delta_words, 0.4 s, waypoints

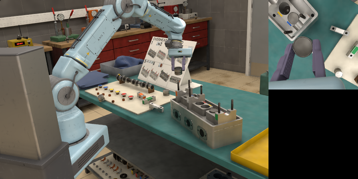R 153 324 1226, -12 87 -48, -98 -2 21, 34. Base. Camera 535, -3 32 95, 100 9 0

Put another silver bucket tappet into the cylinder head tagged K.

R right 38 up 4 near 88 tipnear 4 cw 28 tipleft 1 close 9 B500500500
